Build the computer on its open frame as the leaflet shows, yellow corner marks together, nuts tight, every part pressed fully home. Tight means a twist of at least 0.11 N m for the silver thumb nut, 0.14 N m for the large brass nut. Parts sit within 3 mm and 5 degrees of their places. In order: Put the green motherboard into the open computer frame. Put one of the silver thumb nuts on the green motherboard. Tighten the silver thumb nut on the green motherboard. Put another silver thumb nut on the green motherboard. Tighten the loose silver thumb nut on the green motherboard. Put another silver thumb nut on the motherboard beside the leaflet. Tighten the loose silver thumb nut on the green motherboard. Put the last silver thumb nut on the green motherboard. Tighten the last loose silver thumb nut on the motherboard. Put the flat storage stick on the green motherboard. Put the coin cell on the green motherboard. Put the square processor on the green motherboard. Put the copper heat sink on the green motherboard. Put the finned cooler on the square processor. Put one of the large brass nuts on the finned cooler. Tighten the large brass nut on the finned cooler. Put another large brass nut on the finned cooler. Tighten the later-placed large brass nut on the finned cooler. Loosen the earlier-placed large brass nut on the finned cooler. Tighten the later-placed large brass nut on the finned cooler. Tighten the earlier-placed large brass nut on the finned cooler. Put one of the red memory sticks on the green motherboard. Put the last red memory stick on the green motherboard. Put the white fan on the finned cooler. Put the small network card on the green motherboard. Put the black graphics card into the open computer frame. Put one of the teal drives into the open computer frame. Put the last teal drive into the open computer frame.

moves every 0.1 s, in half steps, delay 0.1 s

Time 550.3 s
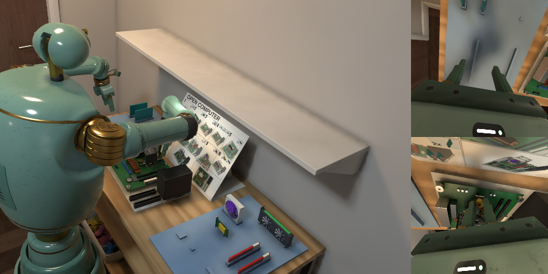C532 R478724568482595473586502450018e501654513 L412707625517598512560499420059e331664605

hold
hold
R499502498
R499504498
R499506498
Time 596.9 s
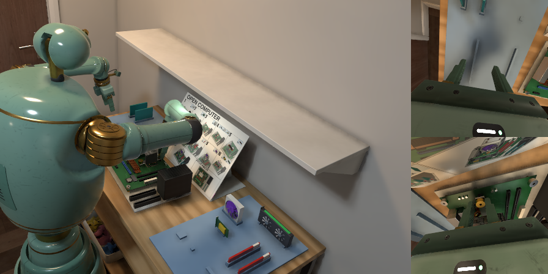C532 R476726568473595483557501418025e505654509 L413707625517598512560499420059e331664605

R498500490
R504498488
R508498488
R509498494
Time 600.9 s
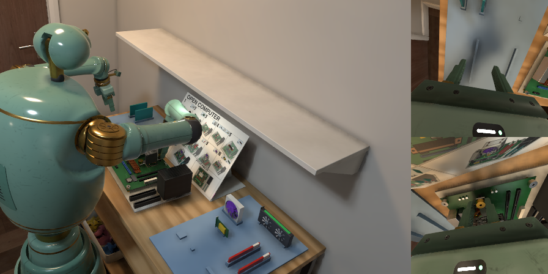C532 R477726568473595483557501418025e504655509 L413707625517598512560499420059e331664605

R496500491e506494493
R500500489
R506498489
R508500493
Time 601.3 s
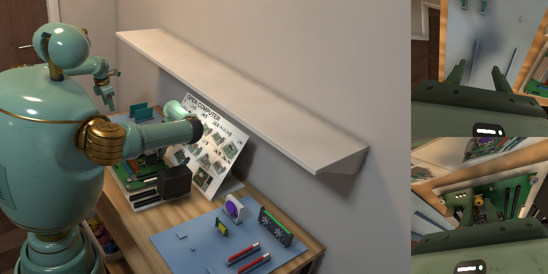C532 R476726566473595483557502418024e506654508 L412707625517598512560499420059e331664605

R511498500
R516498502
R519500503
R519500505
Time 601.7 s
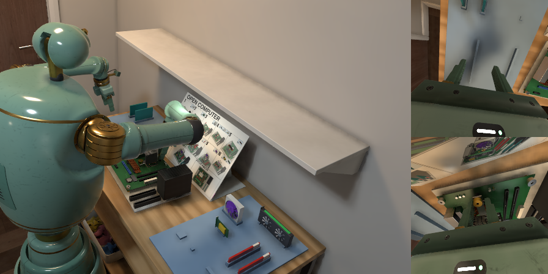C532 R477726566472594483557502418025e506654508 L412707625517598512560499420059e331664605

R519500505
R511498506
R503498507
R496498510
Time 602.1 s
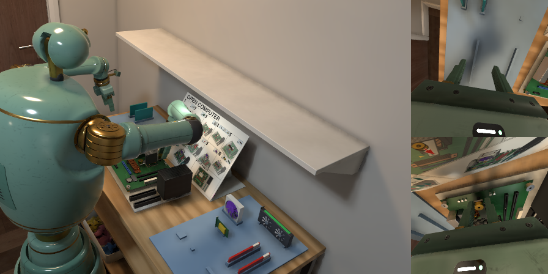C532 R479726568472594483556502418024e505654508 L412707625517598512560499420059e331664605

R491500510
R491500504
R487500501
R483500496
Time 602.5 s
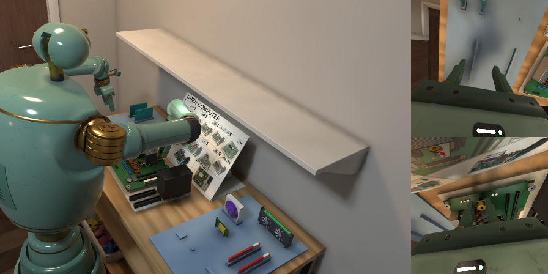C532 R479726569473595483557501418025e503654510 L413707625517598512560500420059e331664605

R480498493
R477498492
R480498493
R489498494
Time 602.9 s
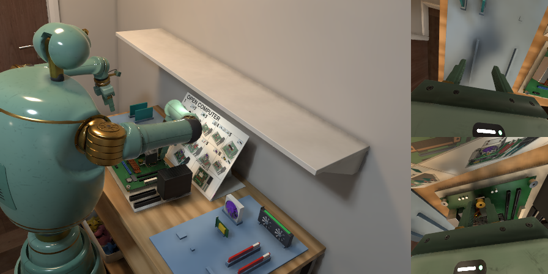C532 R476726568473595483557501418025e504654509 L413707625517598512560499420059e331664605

R497500493
R503500490
R508498488
R510498494
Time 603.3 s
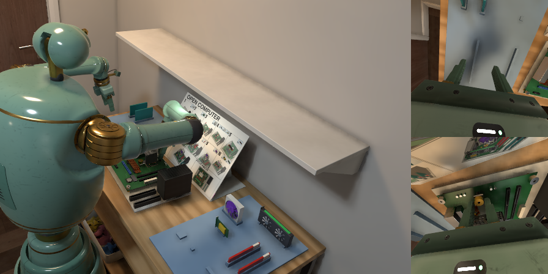C532 R475726566473595483557502418024e506654508 L412707625517598512560499420059e331664605

R510498498
R513498501
R519498503
R521500504
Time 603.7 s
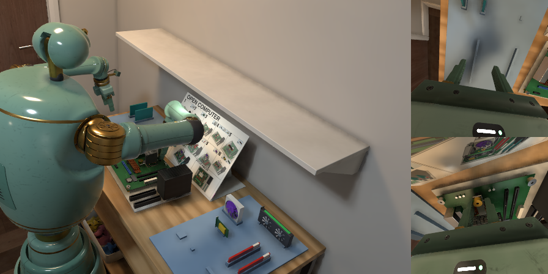C532 R477726566472595483557502418025e506654507 L412707625517598512560499420059e331664605

R519500503
R510500504
R503500507
R499500509
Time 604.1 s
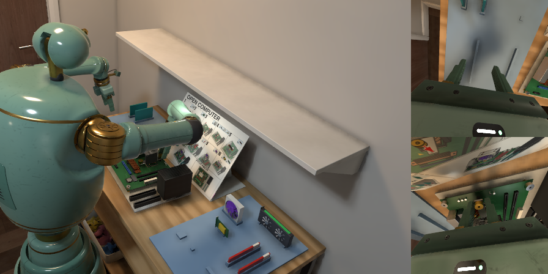C532 R479726568472594483557502418024e505654508 L412707625517598512560499420059e331664605

R494500511
R491500506
R489500500
R483500496
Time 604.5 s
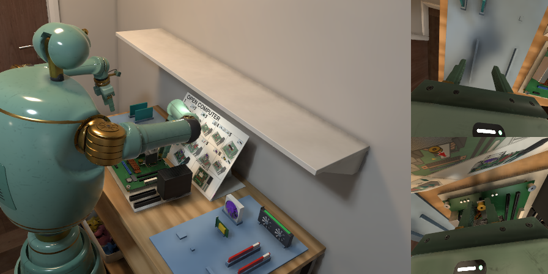C532 R479726569473595483557501418025e503654510 L413707625517598512560500420059e331664605

R479500496
hold
R489498500
R490498502
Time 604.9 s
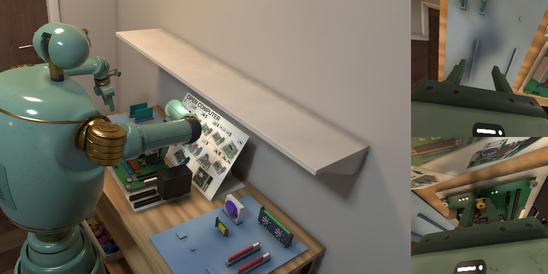C532 R477726568473595483557501418026e504654510 L413707625517598512560500420059e331664605

hold
hold
R487498499
R483498496
R487498494
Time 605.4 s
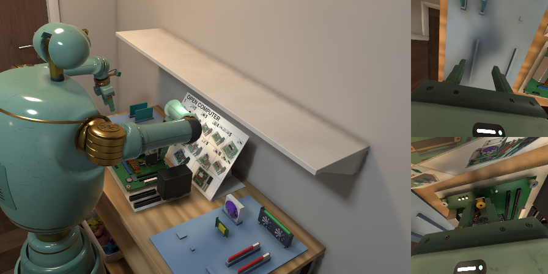C532 R477727568473595483557501418026e504654509 L413707625517598512560500420059e331664605

R494496491
R500498489
R506498489
R509500494
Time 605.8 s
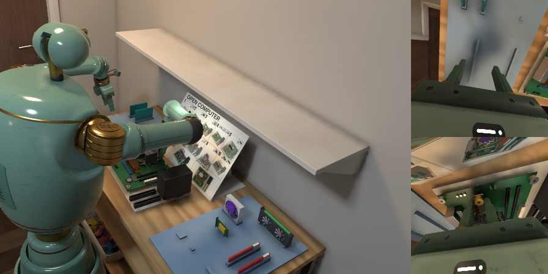C532 R475726566473595483557502418024e506654508 L412707625517598512560499420059e331664605

R509500501
R514500503
R519500503
R519500505
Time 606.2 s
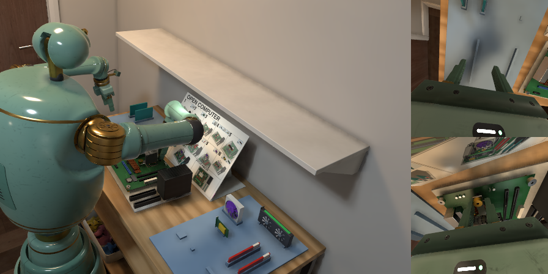C532 R477726566472595483557502418025e506654508 L412707625517598512560499420059e331664605

R517500506
R511500506
R503500507
R497498510
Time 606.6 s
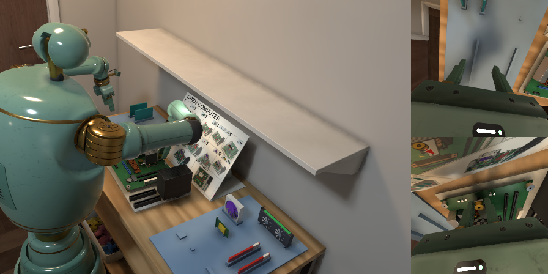C532 R479726568472595483556502417024e505654509 L412707625517598512560499420059e331664605

R492498512
R491498506
R489498500
R483500496
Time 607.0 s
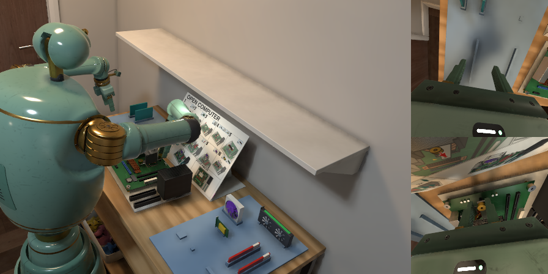C532 R479726569473595483557501418025e503654510 L413707625517598512560500420059e332664605

R478500494
R478498494
R481498495
R486498493
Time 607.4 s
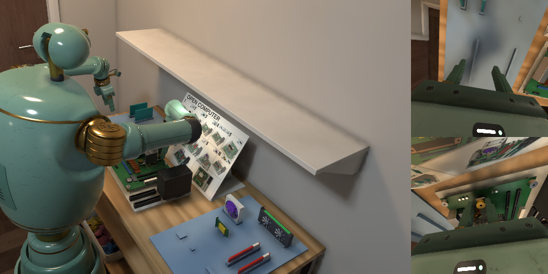C532 R477726568473595483557501418025e504654509 L413707625517598512560500420059e331664605

R494498491
R500498489
R506500487
R509500494
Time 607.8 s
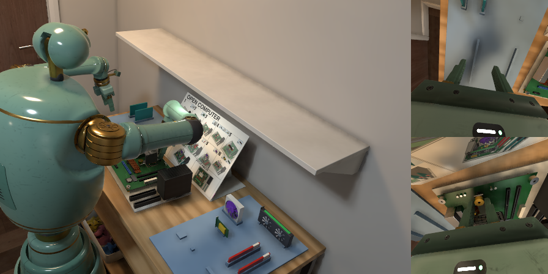C532 R475726566473595483557502418024e506654508 L412707625517598512560499420059e331664605

R509500501
R514500503
R519500505
R519500505
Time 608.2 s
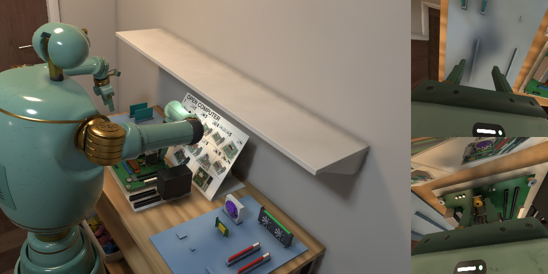C532 R477726566472595483557502418025e506654508 L412707625517598512560499420059e331664605

R517500506
R509500507
R503500507
R496500510
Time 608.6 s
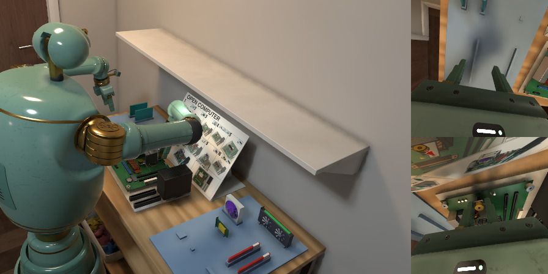C532 R479726568472594483556502418024e505655509 L412707625517598512560499420059e331664605

R492498512
R493498503
R489498500
R484498498
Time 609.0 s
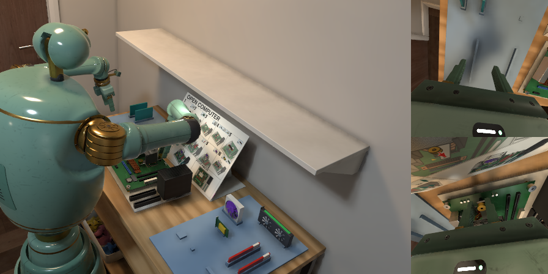C532 R479727569473595483557501418025e503655510 L413707625517598512560500420059e331664605

R481496495
R478496494
R480496493
R486498491
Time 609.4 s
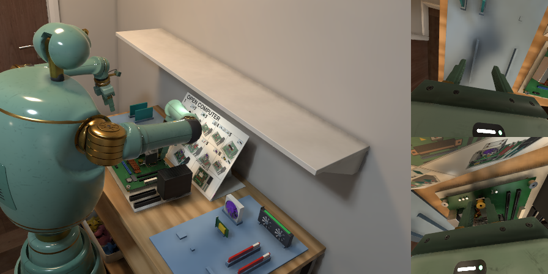C532 R477726568474595483557501418025e504654509 L413707625517598512560499420059e331664605

R494498491
R502500488
R506500487
R508500493
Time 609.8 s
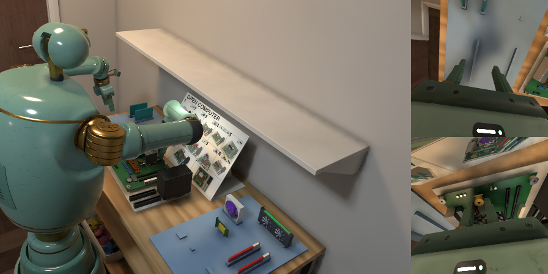C532 R476726566473595483557502418024e506654508 L412707625517598512560499420059e331664605

R510500498
R513500501
R519500503
R519500505
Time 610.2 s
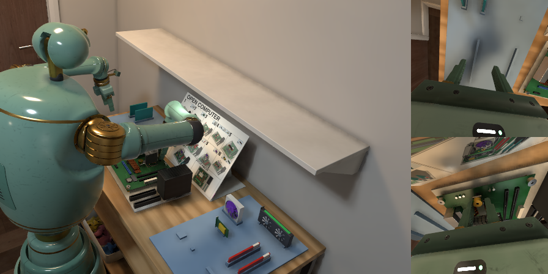C532 R477726566472595483557502418025e506654507 L412707625517598512560499420059e331664605

R517500504
R511500506
R504498509
R498498512
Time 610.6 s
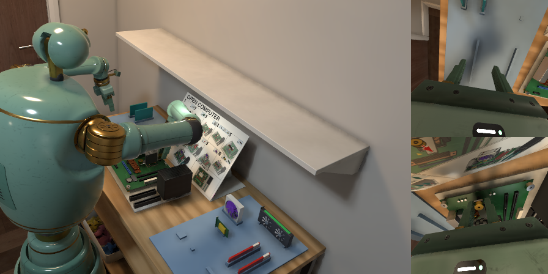C532 R479726568472594483557502418024e505655508 L412707625517598512560499420059e331664605

R492500512
R491500504
R488500498
R483500494
